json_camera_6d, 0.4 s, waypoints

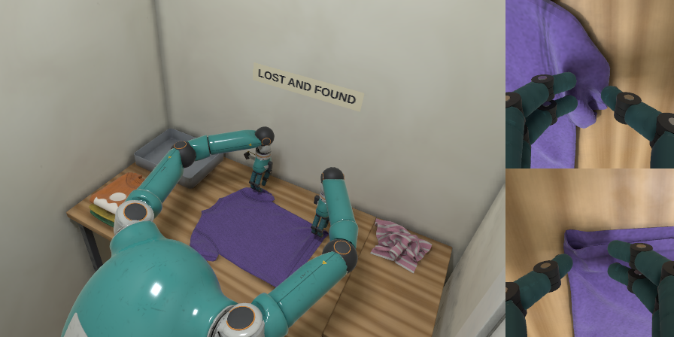R 248 214 1408, -3 78 62, -58 49 -65, 31, tips 0 -24 146, 12 24 147, -12 24 147. L 33 66 1567, -4 78 63, 60 -49 64, 21, tips 0 19 144, 12 -20 146, -12 -19 146. Base. Camera 1885, 4 -78 -63
{"right": {"position": [0.248, 0.214, 1.408], "rotation": [0.814, 0.383, -0.436, -0.579, 0.494, -0.648], "gripper": 0.031, "thumb": [0.000, -0.024, 0.146], "index": [0.012, 0.024, 0.147], "middle": [-0.012, 0.024, 0.147]}, "left": {"position": [0.033, 0.066, 1.567], "rotation": [-0.800, -0.402, 0.445, 0.598, -0.486, 0.637], "gripper": 0.021, "thumb": [0.000, 0.019, 0.144], "index": [0.012, -0.020, 0.146], "middle": [-0.012, -0.019, 0.146]}, "base": [0.000, 0.000, 0.000]}

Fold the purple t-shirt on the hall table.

{"right": {"position": [0.250, 0.231, 1.422], "rotation": [0.814, 0.383, -0.436, -0.580, 0.494, -0.648], "gripper": 0.031, "thumb": [0.000, -0.024, 0.146], "index": [0.012, 0.024, 0.147], "middle": [-0.012, 0.024, 0.147]}, "left": {"position": [0.031, 0.085, 1.582], "rotation": [-0.815, -0.390, 0.429, 0.578, -0.496, 0.648], "gripper": 0.026, "thumb": [0.000, 0.023, 0.145], "index": [0.012, -0.022, 0.147], "middle": [-0.012, -0.021, 0.146]}, "base": [0.000, 0.000, 0.000]}
